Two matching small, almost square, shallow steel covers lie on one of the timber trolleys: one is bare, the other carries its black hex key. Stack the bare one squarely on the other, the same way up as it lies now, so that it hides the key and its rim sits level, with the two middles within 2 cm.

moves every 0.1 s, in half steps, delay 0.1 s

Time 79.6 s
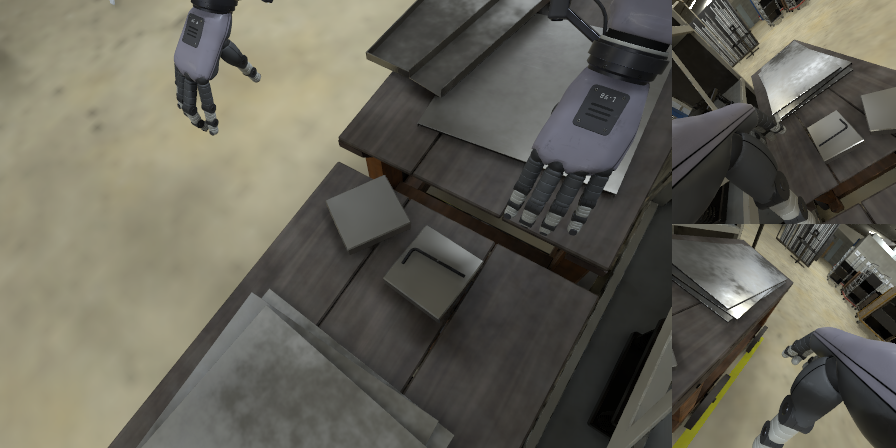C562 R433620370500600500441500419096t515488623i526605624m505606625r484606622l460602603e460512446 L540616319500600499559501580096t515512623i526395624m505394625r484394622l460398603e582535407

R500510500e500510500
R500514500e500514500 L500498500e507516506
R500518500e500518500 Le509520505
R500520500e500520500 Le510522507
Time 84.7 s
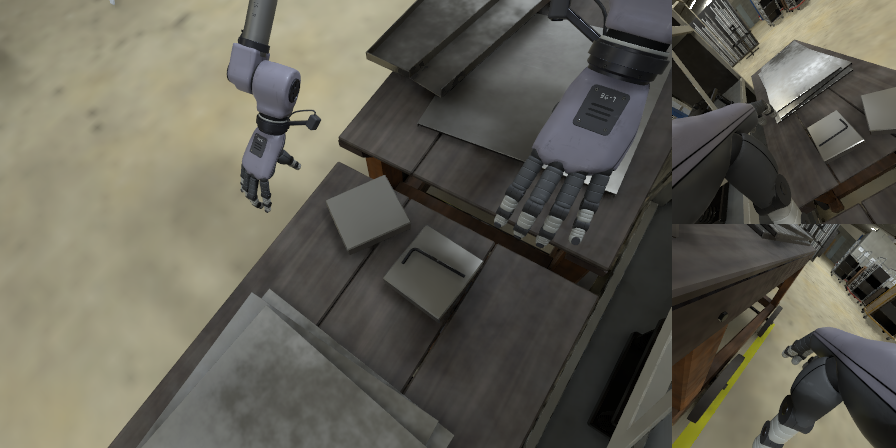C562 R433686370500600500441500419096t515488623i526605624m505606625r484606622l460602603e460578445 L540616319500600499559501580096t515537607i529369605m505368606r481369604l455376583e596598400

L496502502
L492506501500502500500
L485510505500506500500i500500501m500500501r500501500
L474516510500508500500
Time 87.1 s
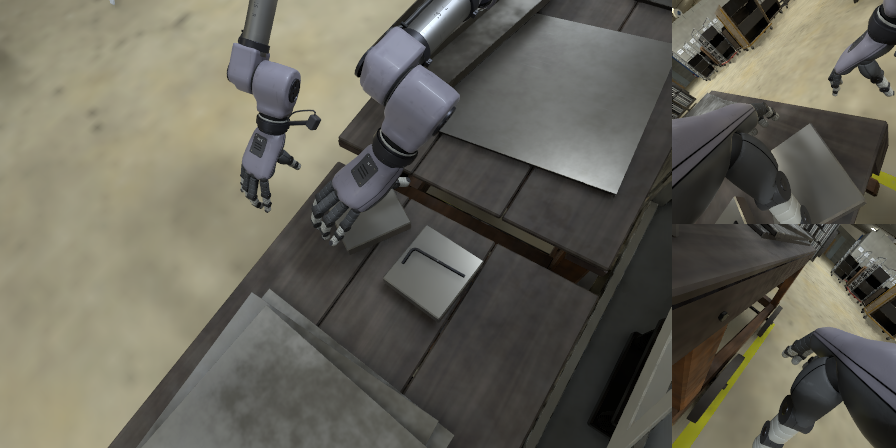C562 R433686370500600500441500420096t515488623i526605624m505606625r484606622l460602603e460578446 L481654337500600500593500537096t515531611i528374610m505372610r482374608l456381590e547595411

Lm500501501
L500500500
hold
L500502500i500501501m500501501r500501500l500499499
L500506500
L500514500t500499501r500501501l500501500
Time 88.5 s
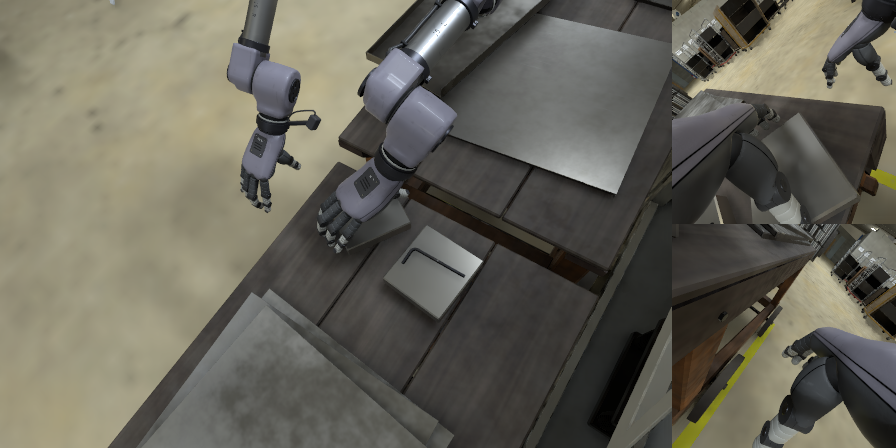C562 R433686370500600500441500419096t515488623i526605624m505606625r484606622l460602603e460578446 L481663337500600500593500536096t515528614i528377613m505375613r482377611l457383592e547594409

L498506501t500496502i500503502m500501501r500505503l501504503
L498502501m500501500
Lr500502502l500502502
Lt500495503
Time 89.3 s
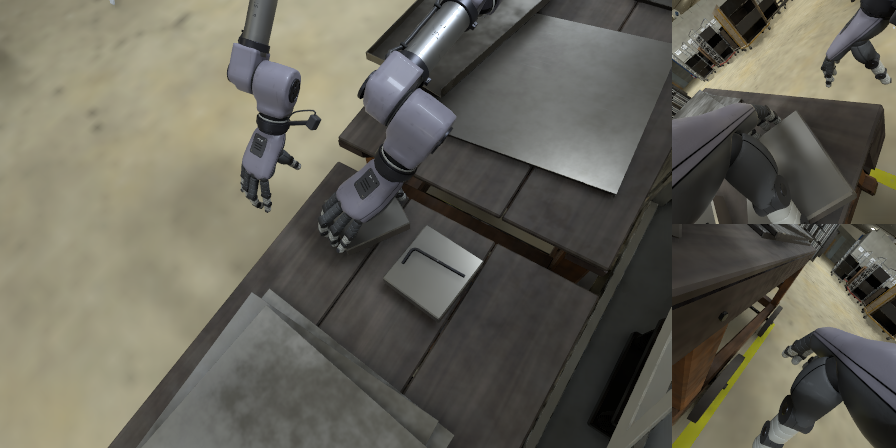C562 R433686370500600500441500420096t515488623i526605624m505606625r484606622l460602603e460578446 L481664338500600500593500536096t515524617i527381615m505377614r483382615l458388596e546594409

Lt500493503i500504502m500503502
Lt500492503r500501501
Lt500492503i500503501m500502501
Lt500492503i500503502m500502501r500501501
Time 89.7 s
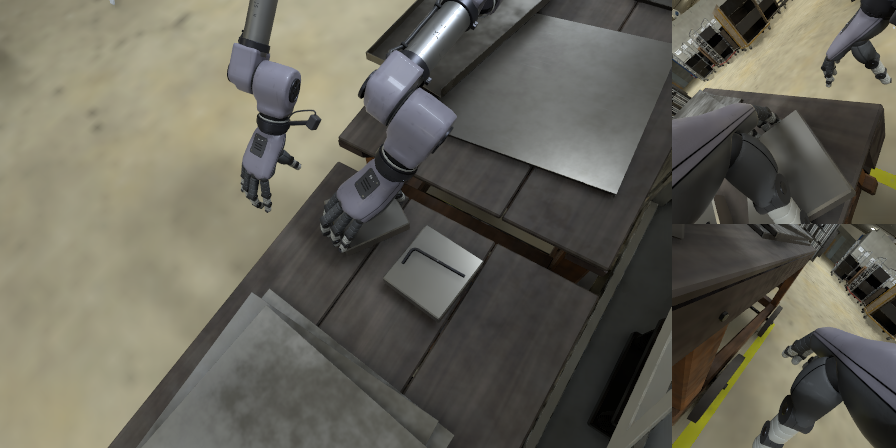C562 R434686370500600500441500419096t515488623i526605624m505606625r484606622l460602603e460578446 L481664338500600500593500536096t515521619i527385617m505381616r483385617l459390598e547594409

Lt500491503i500504502m500502501
Lt500490504i500505503m500502501r500501500l500501501
Lt500489504i500507503m500503501r500502501
Lt500488504i500508503r500504501l500501501
Lt500486504i500508503m500502501l500501501
Lt500485505i500508503r500504501
Lt500484505i500508503m500502501r500503501
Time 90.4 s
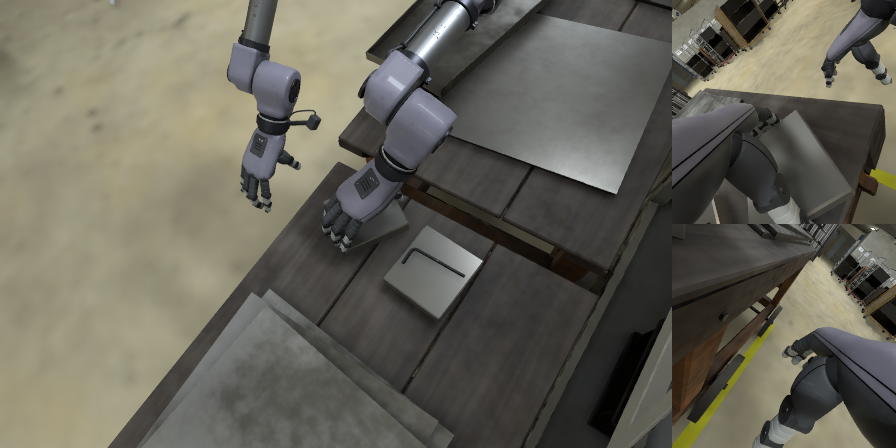C562 R434686370500600500441500419096t515488623i526605624m505606625r484606622l460602603e460578446 L481664337500600500593500536096t515519619i527386618m505385618r483386617l459391599e547594409

L500500500t500483505i500509504
L500496500t500481505i500510504m500502501l500501500
L500490500t501480505i499511504m500503501r500504501
L500482500t501480505i499513504m500504501r500505502l500501500
L499474498t501480505i499514505m500505501r500505502
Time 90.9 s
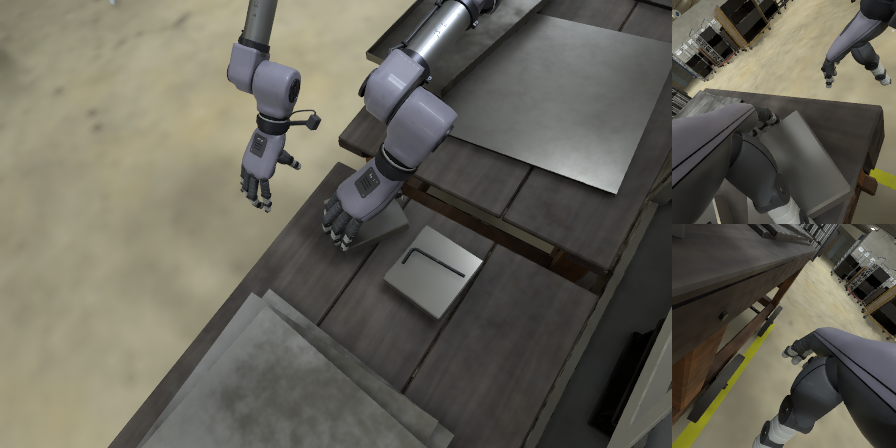C562 R433686371500600500441501420096t515488623i526605624m505606625r484606622l460602603e460578446 L481663338500600500593500536096t515517620i527385618m505385619r483386617l459393599e547594409

L501472497t500479505i499514505r500505502
L498468496t500477505i499514505r500506502
L497466497
L497468497t501475505i499516505m500505501r500506502
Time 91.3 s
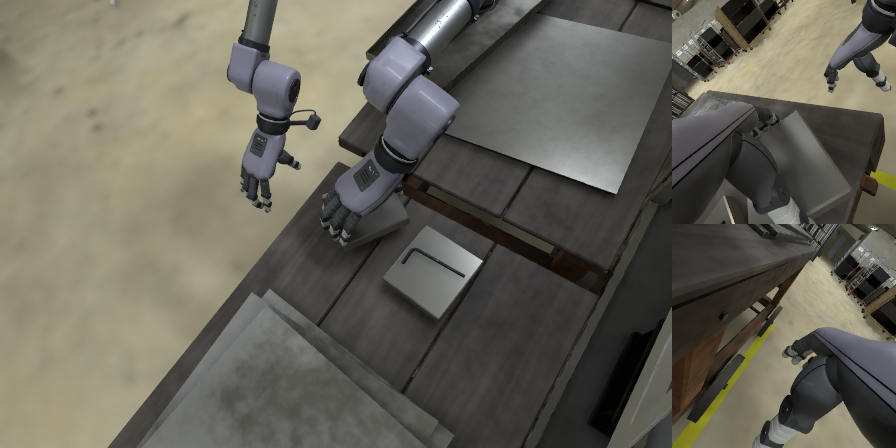C562 R434686371500600500441501419096t515488623i526605624m505606625r484606622l460602603e460578446 L481657338500600500593500536096t515517620i527386619m505386619r483386618l459393599e547595410

L498474501t501474505i499516505
L501480502
L500484500t501473505i499517505m500506501r500507502
L500490500
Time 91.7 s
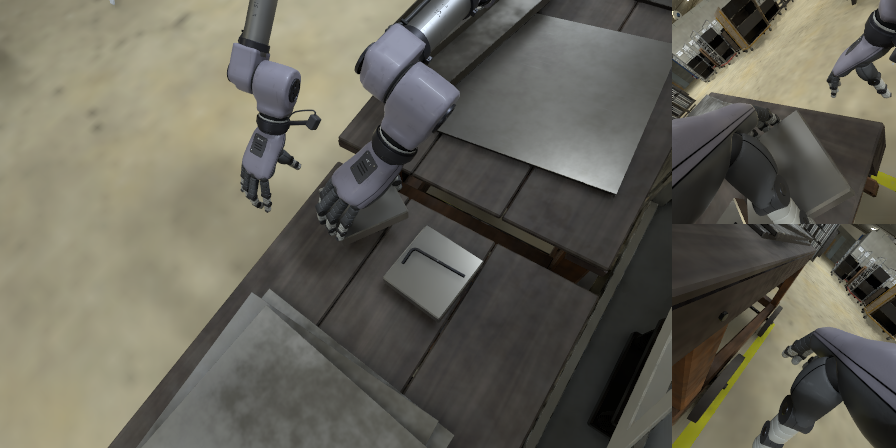C562 R433686371500600500441501419096t515488623i526605624m505606625r484606622l460602603e460578446 L481653338500600500593500536096t515516620i527386619m505386619r483386618l459393599e547595411

hold
hold
hold
L502496495500498500500
L507496490500496500500
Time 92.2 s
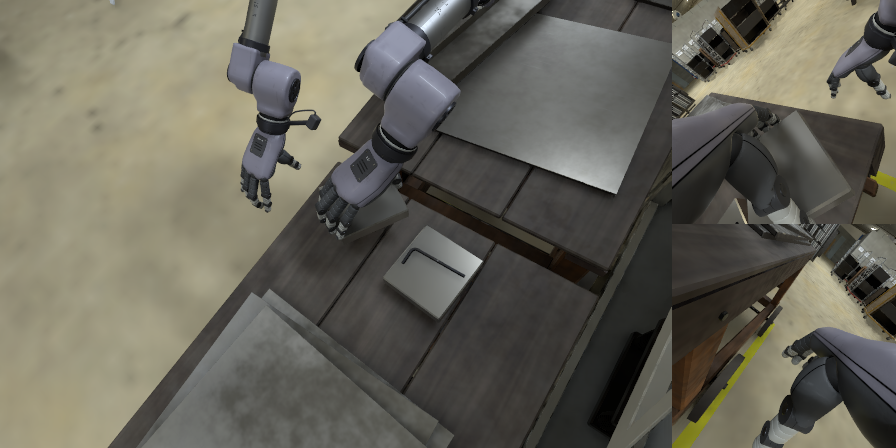C562 R433686371500600500441500419096t515488623i526605624m505606625r484606622l460602603e460578446 L481652338500600500593500536096t515517620i527386619m505386619r483387618l459393599e547595412

L511496486498494501500
L517498484498492501500
L521500478500488500500
L525500473500486500500
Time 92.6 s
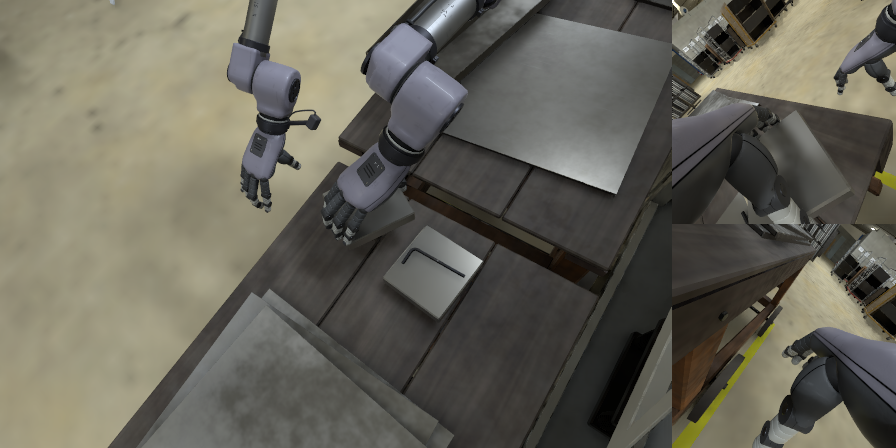C562 R433686371500600500441500419096t515488623i526605624m505606625r484606622l460602603e460578446 L484652335499600499591501541096t516516620i527386618m505386619r483386617l459393599e548596411

L527498468500484500500
L531496466500484500500
L535494460500482500500
L537494457500480500500
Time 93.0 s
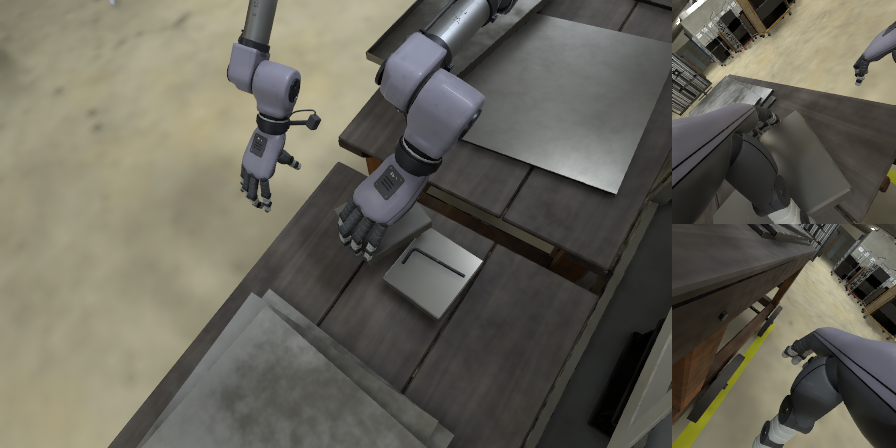C562 R433686371500600500441500419096t515488623i526605624m505606625r484606622l460602603e460578446 L490652328499600500586501551096t516516620i527386618m505386619r483386617l459393599e551596408

L538496454500480500500
L537498457498480501500
L536500457497482499500t499474505i500517505m500507502r500507503
L533504461499482498500i500517505r500507503
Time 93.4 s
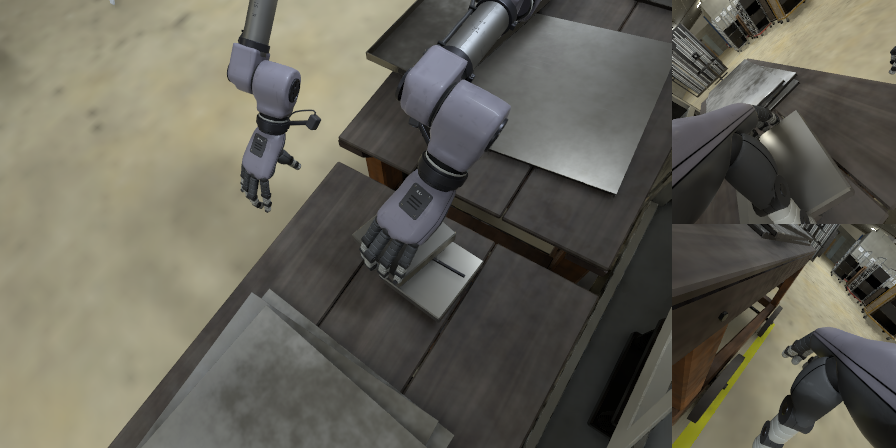C562 R433686370500600500441500419096t515488623i526605624m505606625r484606622l460602603e460578446 L498652319499600499577501563096t516516620i527386618m505386619r483386617l459393599e556596404

L532504464500484500500i500517505r500508503
L532502468500486500500t500474505i500516505r500509503
L527502472500488500500i500516505r500509503
L521502478498488501500i500516505r500509503
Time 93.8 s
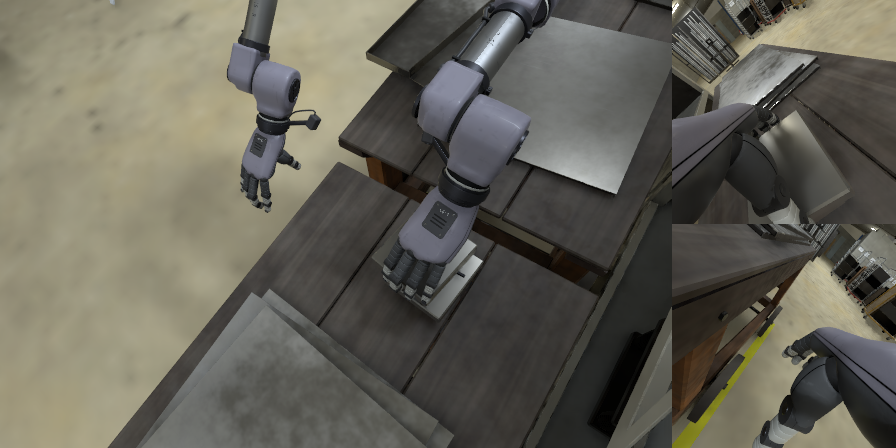C562 R434686371500600500441500419096t515488623i526605624m505606625r484606622l460602603e460578446 L505654312500600500570500572096t515517620i527386619m505386619r483387618l459393599e559596400

L512504483i500516505r500509503
L508504490499496498500i500516505r500509503
L504500494t501473505i500515505m500506501r500508503
Li500515505r500508503
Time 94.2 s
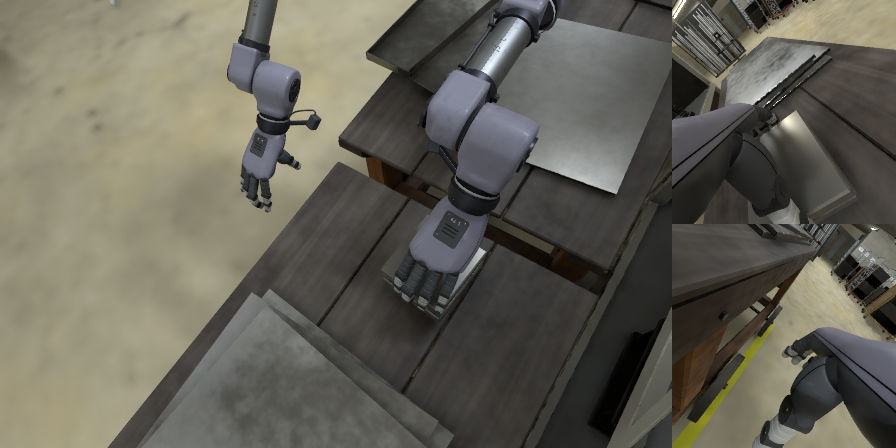C562 R434686371500600500441500420096t515488623i526605624m505606625r484606622l460602603e460578446 L507655309500600499566501575096t515517620i527387619m505387619r483387618l459393599e560595398

Li500515505r500509503
Li500516505r500509503
Li500516505r500509503
L499498498i500516505r500509503
Li500516505r500509503
L497502499t500474505i500516505r500509503
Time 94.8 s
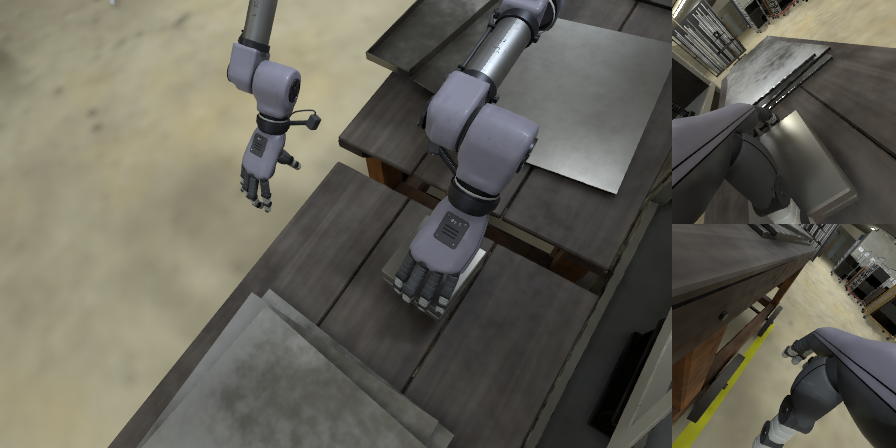C562 R433686371500600500441500419096t515488623i526605624m505606625r484606622l460602603e460578446 L507655309500600499566500575096t516517620i527386619m505386619r483387618l459393599e560595398

L497504499498500501500i500516505r500509503
L499504498i500516505r500509503
L501504497i500516505r500509503
L501504497498498501500i500516505r500509503
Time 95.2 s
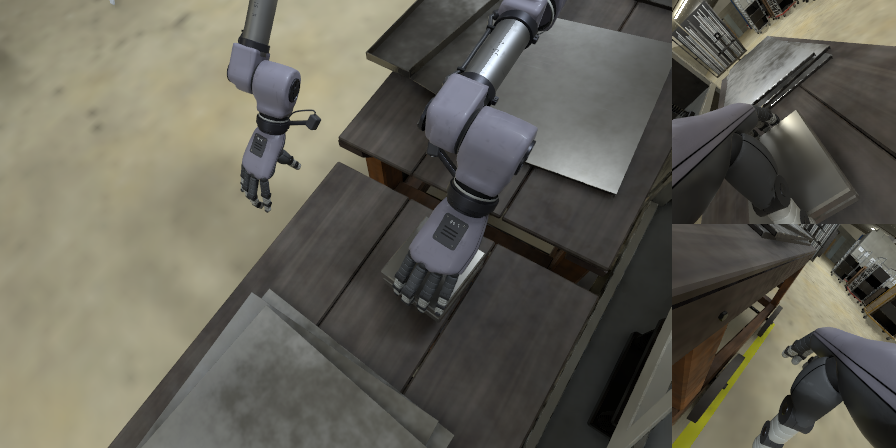C562 R433686371500600500441500419096t515488623i526605624m505606625r484606622l460602603e460578446 L507656309500600499566501575096t516517620i527386619m505386619r483387618l459393599e559595398

L499506498i500516505r500509503
L498506501500500500500i500516505r500509503
Li500516505r500508503
Lt499474505i500516505r499508503
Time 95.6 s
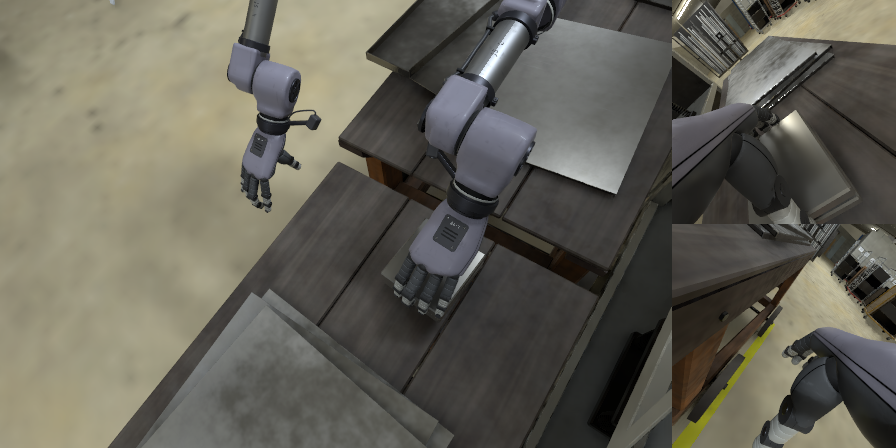C562 R434686370500600500441500419096t515488623i526605624m505606625r484606622l460602603e460578446 L507656308500600498566502575096t516517620i527386619m505386619r483387618l459393599e559595397

Li500516505r499508503
L501504502i500516505m500506502r499508502
L501500502i500516505r499507502
L501496502i500516505r499508502
L501494502i500516505r500510503
L500492500i500516505r499510503
L500492500i500516505r499509503
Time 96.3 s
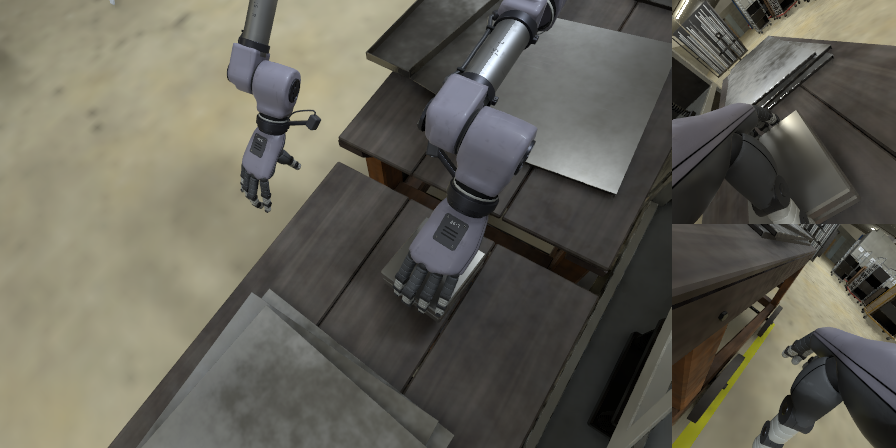C562 R433686371500600500441500420096t515488623i526605624m505606625r484606622l460602603e460578446 L507656309500600498566502575096t515517620i527386619m505386620r483387618l459393599e559595398

L499492503i500516505r499509503
L500496504i500516505r499509503
L502500504i500516505r499509503
L503502501i500516505r499509503
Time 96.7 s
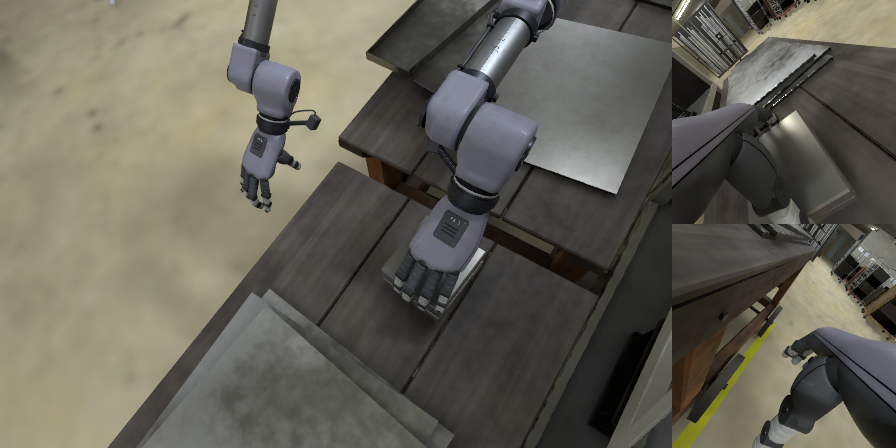C562 R433686371500600500441500419096t515488623i526605624m505606625r484606622l460602603e460578446 L507655310500600498566502575096t515517620i527386619m505386620r483387618l459393599e560595399

L502502499t500474505i500516505r499509503
L499502498i500516505r499510503
L497502497i500516505r499510503
Li500516505r499509503
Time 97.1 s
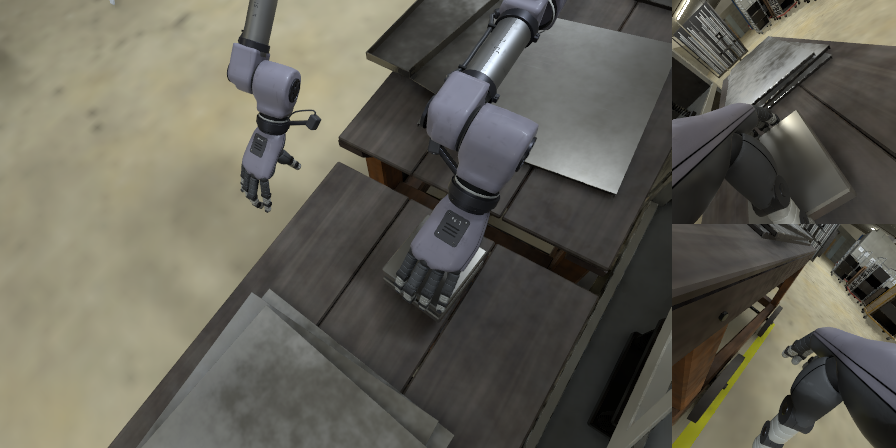C562 R433686371500600500441500419096t515488623i526605624m505606625r484606622l460602603e460578446 L508656310499600498566502575096t515517620i527386619m505386620r483387618l459393599e560596399

Li500516505r499509503
Li500516505r499509503
L501502502t501475505i500516505r499510503
L501504502t500481505i500512504m500505501r499507502
Lt500494502i500504502m500502501r500502501
Lt499500500i500499500m500499500r500499500
Lt500500499i500499499m500499499r500499499l500499499
Lm500499499r500499499l500498499
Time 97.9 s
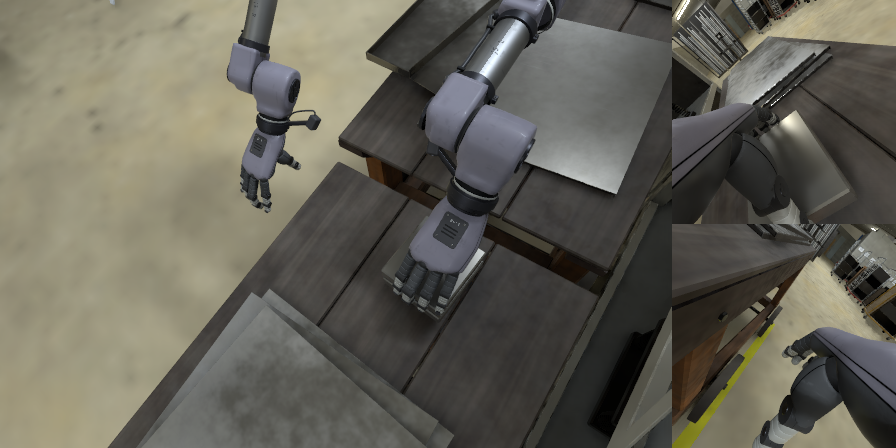C562 R433686370500600500441500419096t515488623i526605624m505606625r484606622l460602603e460578446 L507656309500600498566502575096t515519619i527384618m505385620r483385618l459393599e560595399

Lt500501499i500500499m500499498r500499499
Lt500503499i500498498m500497497r500497498l499497498
Lt500510497i501493494m500493495r499492494l498493494
Lt500513492i501487490m500489493r499489491l498490491
Lt500511492i501489492m500490494l498491492
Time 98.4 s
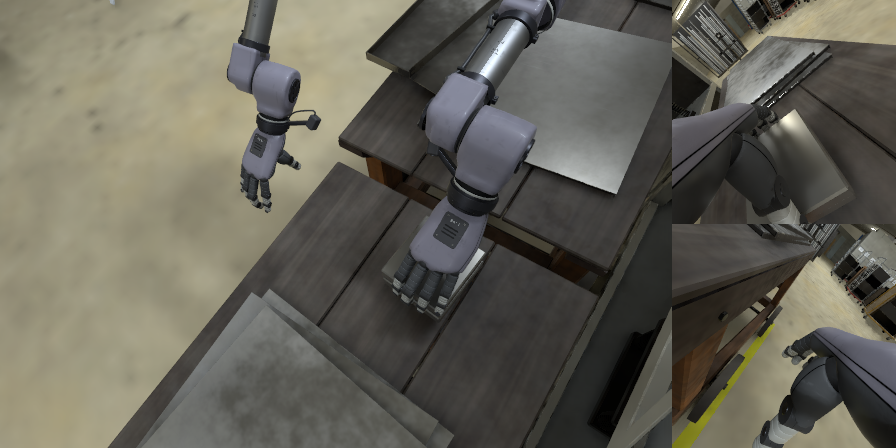C562 R433686370500600500441500419096t515488623i526605624m505606625r484606622l460602603e460578446 L507657310500600498566502575096t515523617i527381615m505381616r483381615l458389596e560595399

Li501495497m500495497r499495495l499494494
Li500501501
Lt500506494
Lt500503497
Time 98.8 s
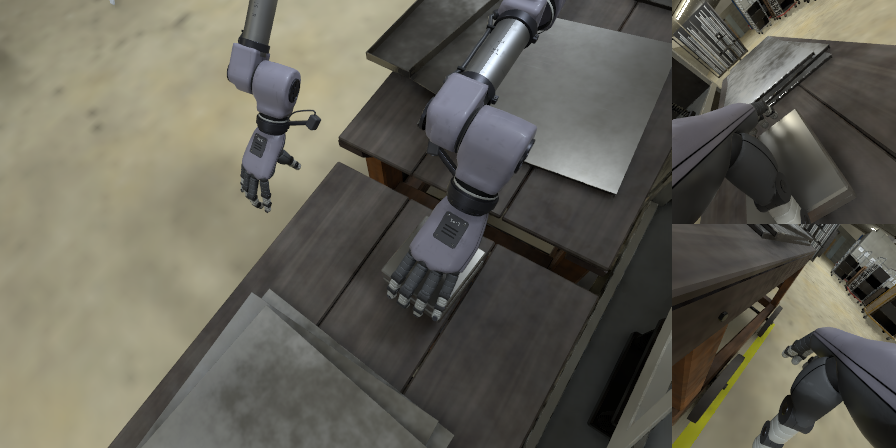C562 R433686370500600500441500419096t515488623i526605624m505606625r484606622l460602603e460578446 L507657310500600498566502575096t515533610i529372609m505373611r482372607l456379587e560595399

hold
Lt500500499
Lt500499500
hold
Lt500501500
Lt500501499
Lt500501499
L500498500
L500492500
L501482502
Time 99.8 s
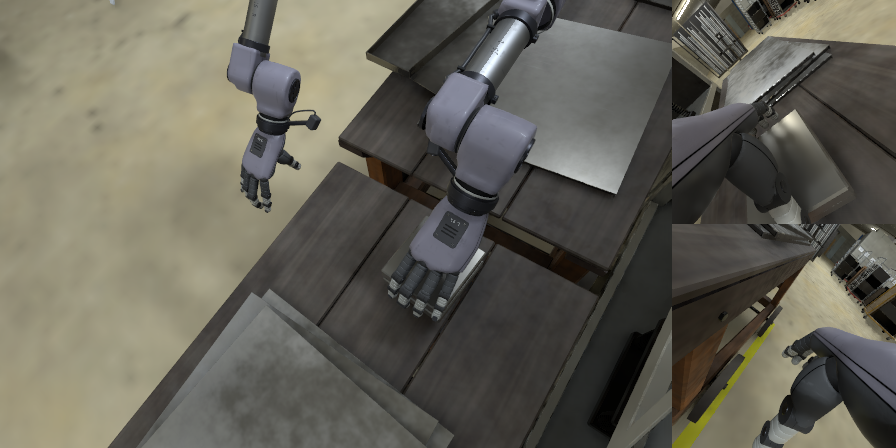C562 R433686370500600500441500419096t515488623i526605624m505606625r484606622l460602603e460578446 L507656310499600498566502575096t515534609i528373609m505373611r482372607l456379587e560595399

L501466502
L500452500
L501444497
L502440499
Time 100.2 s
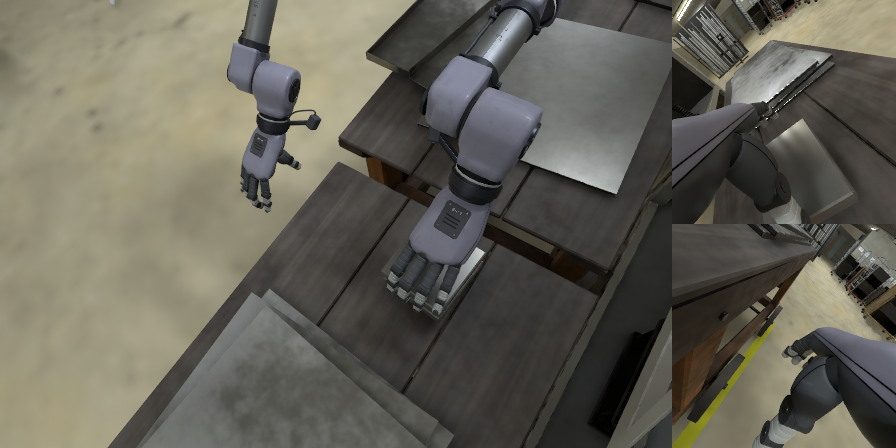C562 R433686371500600500441500419096t515488623i526605624m505606625r484606622l460602603e460578446 L507648310499600498566502575096t515534609i528373609m505373611r482372607l456379587e561596400

L505436502
L510438507
L518444510
L526448510
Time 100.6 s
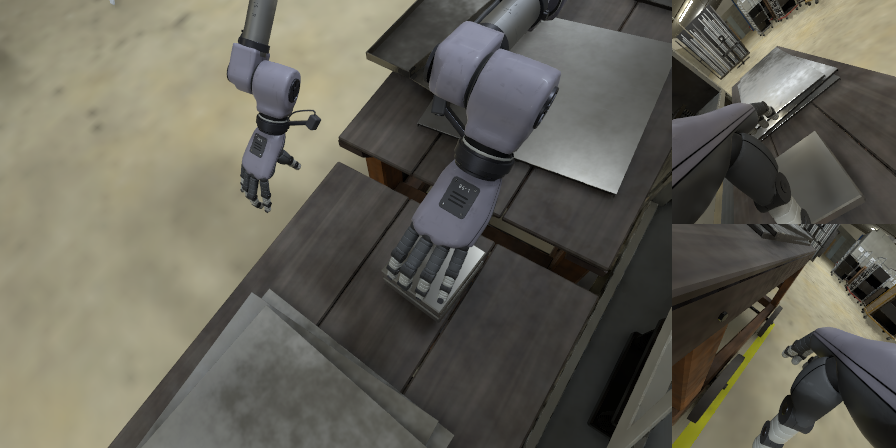C562 R433686370500600500441500419096t515488623i526605624m505606625r484606622l460602603e460578446 L509635311499600498566502575096t515534609i528373609m505373611r482372607l456379587e562596400

L538452511
L548454513
L562464520
L573472526
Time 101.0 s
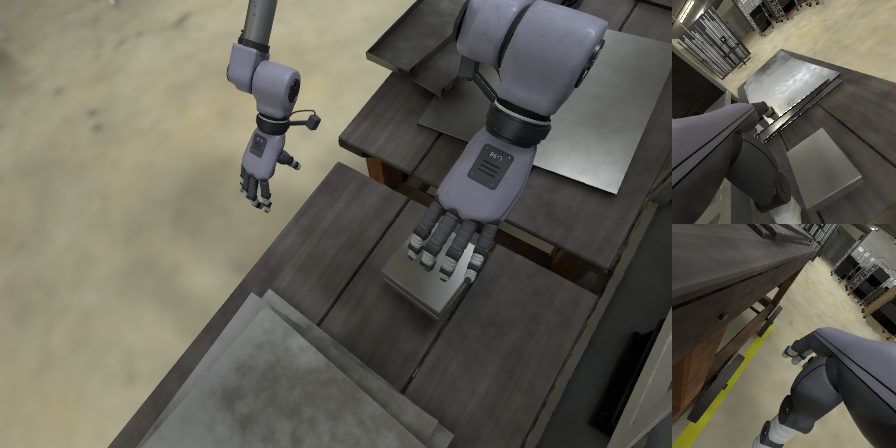C562 R433686370500600500441500419096t515488623i526605624m505606625r484606622l460602603e460578446 L517625313499600497566502575096t515534609i528373609m505373611r482372607l456379587e568598401

L581478529
L582480531
L579488528
L571496527
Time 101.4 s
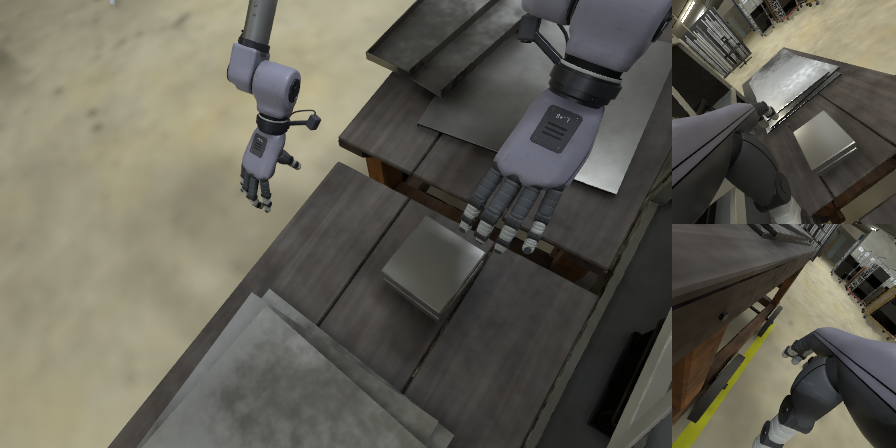C562 R433686370500600500441501419096t515488623i526605624m505606625r484606622l460602603e460578446 L534621319500600497566502575096t515534609i528373609m505373611r482372607l456379587e586600403

L553498520
L536498512
L518500505
L505500502
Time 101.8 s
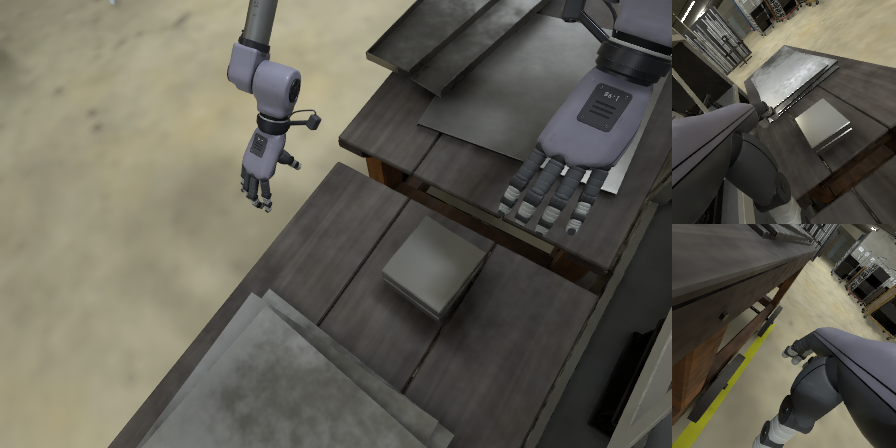C562 R433686370500600500441500419096t515488623i526605624m505606625r484606622l460602603e460578446 L544620323500600498566502575096t515534609i528373609m505373611r482372607l456379587e604598404

hold
hold
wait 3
L500500500500502500500
hold
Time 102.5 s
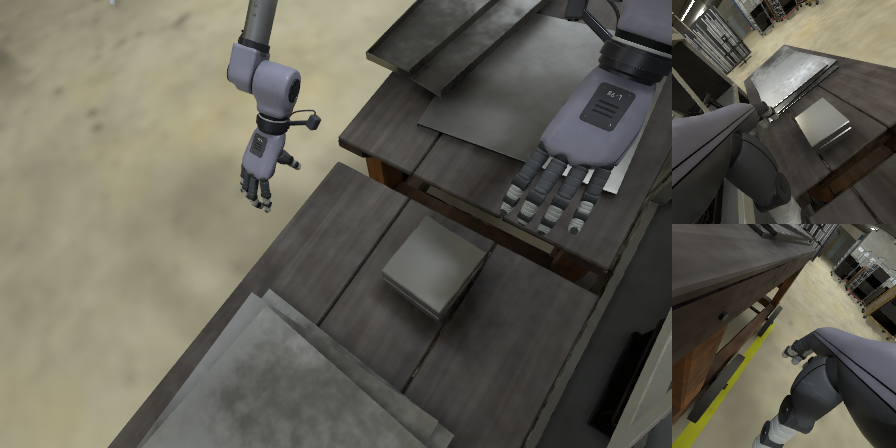C562 R433686370500600500441500419096t515488623i526605624m505606625r484606622l460602603e460578446 L544620323499600498566502575096t515534609i528373609m505373611r482372607l456379587e606597404

hold
hold
hold
hold
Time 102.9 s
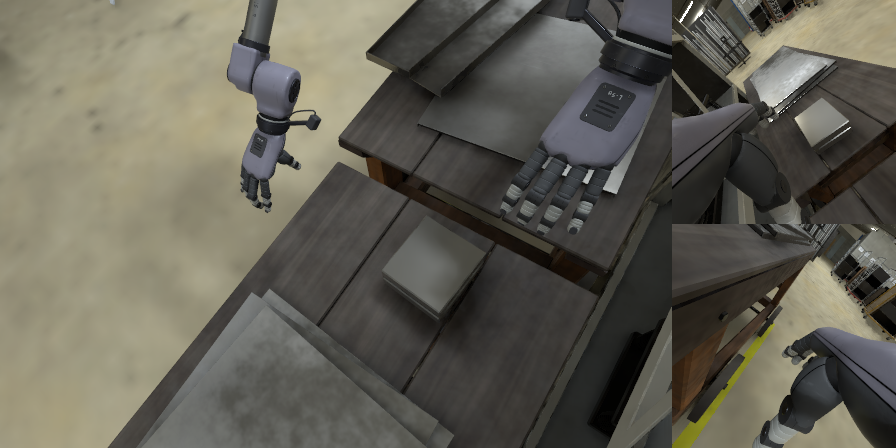C562 R433686370500600500441500419096t515488623i526605624m505606625r484606622l460602603e460578446 L545620323500600498567502575096t515534609i528373609m505373611r482372607l456379587e606597404

hold
hold
hold
hold
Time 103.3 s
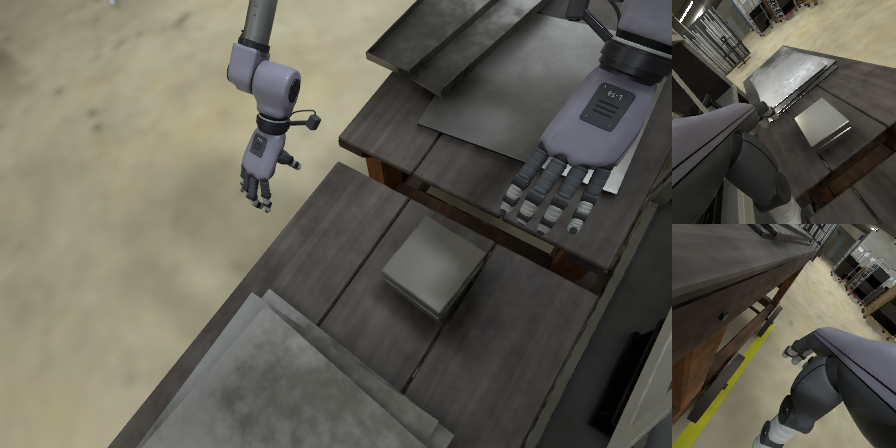C562 R433686370500600500441500419096t515488623i526605624m505606625r484606622l460602603e460578446 L545620323500600498566502575096t515534609i528373609m505373611r482372607l456379587e606597404

done
